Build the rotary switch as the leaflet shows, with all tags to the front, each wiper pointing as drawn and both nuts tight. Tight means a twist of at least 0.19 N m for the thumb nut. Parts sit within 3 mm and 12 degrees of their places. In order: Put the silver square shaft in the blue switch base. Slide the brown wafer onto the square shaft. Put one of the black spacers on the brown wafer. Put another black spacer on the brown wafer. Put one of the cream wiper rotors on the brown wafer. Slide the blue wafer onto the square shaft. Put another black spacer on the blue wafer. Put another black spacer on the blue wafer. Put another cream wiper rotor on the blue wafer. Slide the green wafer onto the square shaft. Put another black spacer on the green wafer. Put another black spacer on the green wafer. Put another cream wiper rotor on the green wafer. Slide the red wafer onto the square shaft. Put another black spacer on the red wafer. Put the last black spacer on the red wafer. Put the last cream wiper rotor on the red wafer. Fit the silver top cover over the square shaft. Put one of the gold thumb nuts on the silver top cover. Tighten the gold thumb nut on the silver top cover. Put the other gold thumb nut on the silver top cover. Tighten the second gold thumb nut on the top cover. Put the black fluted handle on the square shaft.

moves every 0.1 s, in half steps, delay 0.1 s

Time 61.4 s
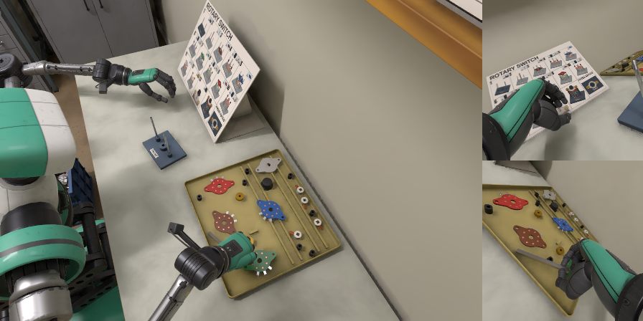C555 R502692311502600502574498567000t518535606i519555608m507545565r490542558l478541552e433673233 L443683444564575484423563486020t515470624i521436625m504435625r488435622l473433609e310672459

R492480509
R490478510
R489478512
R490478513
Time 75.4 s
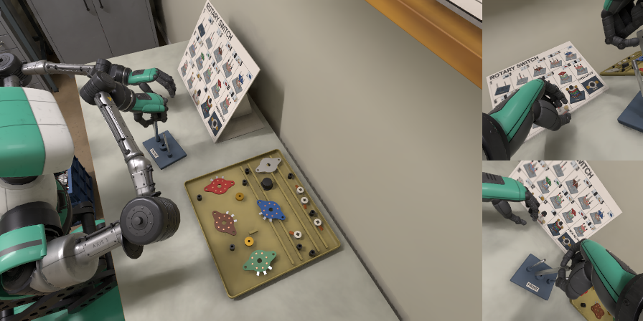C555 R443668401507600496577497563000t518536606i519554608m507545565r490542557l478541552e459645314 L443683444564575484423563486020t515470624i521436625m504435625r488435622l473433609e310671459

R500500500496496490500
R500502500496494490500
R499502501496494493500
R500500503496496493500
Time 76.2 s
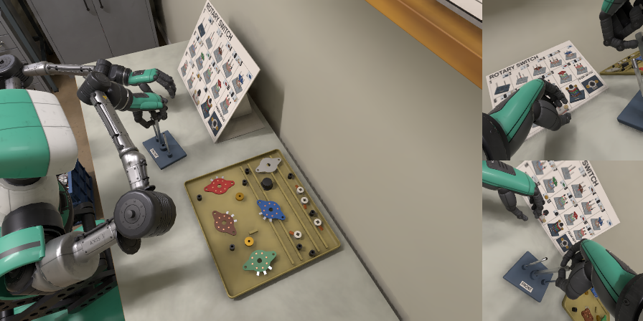C555 R444669401518598489573494568000t518536606i519554608m507545565r490542557l478541552e457643316 L443683445564575484423563486020t515470624i521436625m504435625r488435622l473433609e310673459

R499500499497496492500e494486497
R501504499497498494500e499498501
R501496501498498496500e496494502
R500502500497498497500
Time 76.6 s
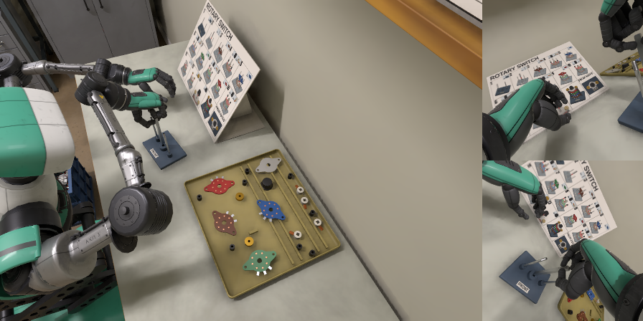C555 R444669401524596488570492571000t518536606i519554608m507545565r490542557l478541552e456639315 L443683444564575484424563486020t515470624i521436625m504435625r488435622l473433609e310671459

R500500500
hold
hold
hold
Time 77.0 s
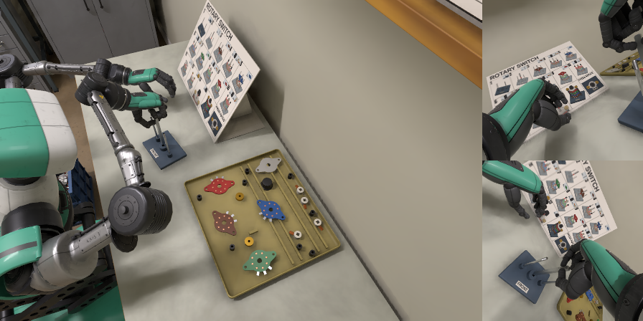C555 R444669401525596487570492571000t518536606i519554608m507545565r490542557l478541552e456639316 L443683444564575484424563486020t515470624i521436625m504435625r488435622l473433609e310672459

hold
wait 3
R497500500
R497500500499502499500
R497502500
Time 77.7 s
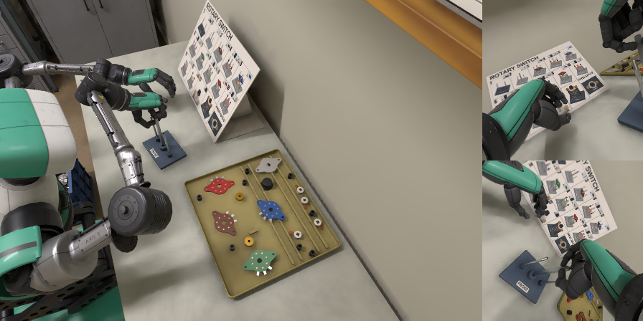C555 R444670401525596487570492571000t518536606i519554608m507545565r490542557l478541552e456639316 L443683444564575484423563486020t515470624i521436625m504435625r488435622l473433609e310672459

R499502499497502497500e496492502
R500504497e493486499
Re490482496
R500502500499502499500
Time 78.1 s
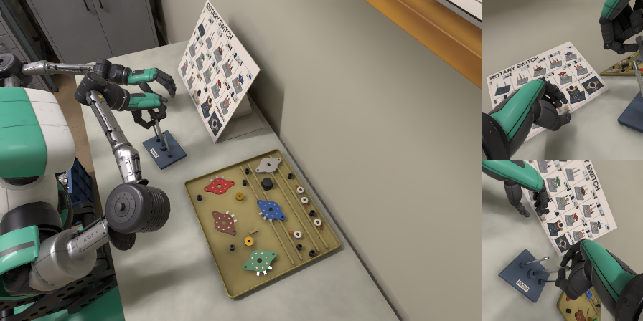C555 R444670401526595485571492570000t518536606i519554608m507545565r490542557l478541552e454637316 L443683444564575484424563486020t515470624i521436625m504435625r488435622l473433609e310672459

R500502500
Re496494499
hold
hold
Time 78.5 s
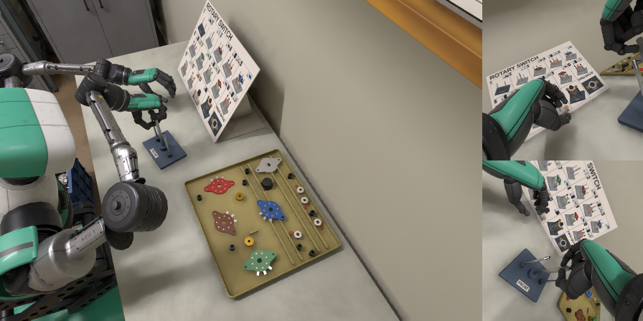C555 R444671401526595484571492570000t518536606i519554608m507545565r490542557l478541552e454636316 L443683445564575484423563486020t515470624i521436625m504435625r488435622l473433609e310672459

hold
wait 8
R500500500
hold
R499502499
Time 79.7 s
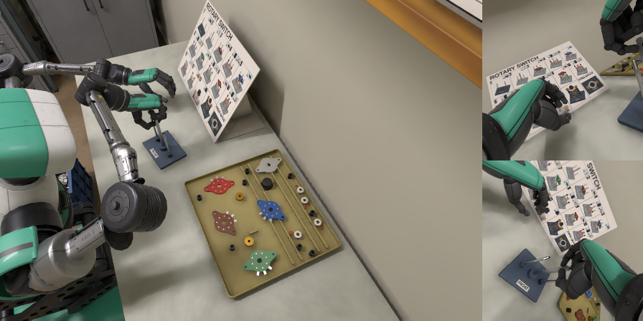C555 R444671401526595484571492570000t518536606i519554608m507545565r490542557l478541552e453635316 L443683444564575484423563486020t515470624i521436625m504435625r488435622l473433609e310672459

hold
R500500500
hold
R501502499
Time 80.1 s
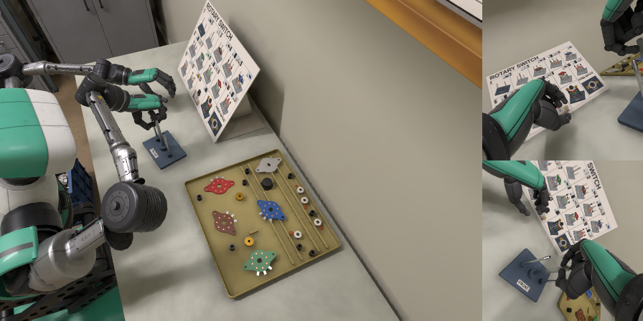C555 R444671401526595484571492570000t518536606i519554608m507545565r490542557l478541552e454636316 L443683444564575484423563486020t515470624i521436625m504435625r488435622l473433609e310672459

R501502499
R500498500
hold
hold
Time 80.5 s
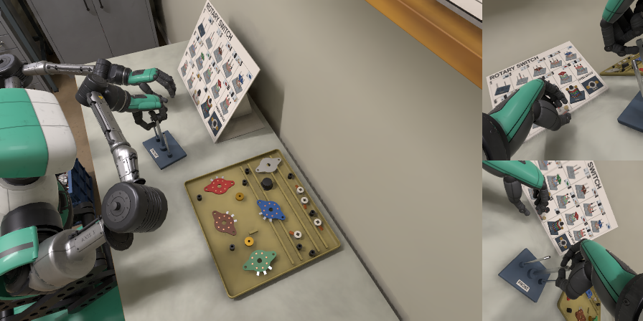C555 R444671401526595484571492570000t518536606i519555608m507545565r490542557l478541552e454636316 L443683444564575484423563486020t515470624i521436625m504435625r488435622l473433609e310672459

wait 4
R500500500
hold
hold
R500502497
hold
R500502500
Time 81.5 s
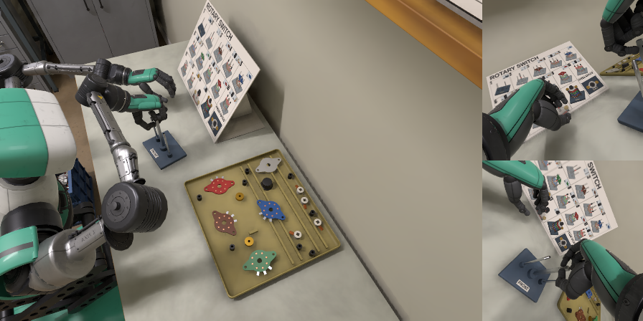C555 R444672401526595484571492570000t518536606i519555608m507545565r490542557l478541552e454636316 L443683444564575484424563486020t515470624i521436625m504435625r488435622l473433609e310672459

R499502501
R500504500
hold
R499502499
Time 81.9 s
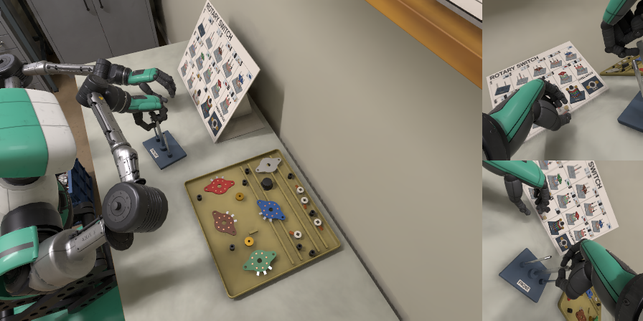C555 R444672401526595484571492570000t518536606i519555608m507545565r490542557l478541552e454636316 L443683444564575484423563486020t515470624i521436625m504435625r488435622l473433609e310672459

R499502499
R499504499
hold
R499502499
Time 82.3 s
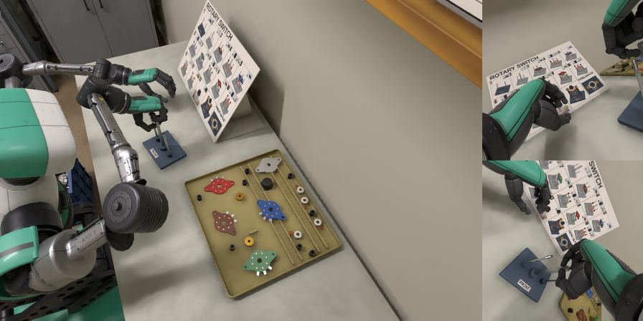C555 R444673401526595484571492570000t518536606i519555608m507545565r490542557l478541552e454636315 L443683444564575484423563486020t515470624i521436625m504435625r488435622l473433609e310672459

R500502500t501503499
R499504501t501502499i500497498m500500501r500500501l500500501
Rm500499502r500499502
R499502499l501499502
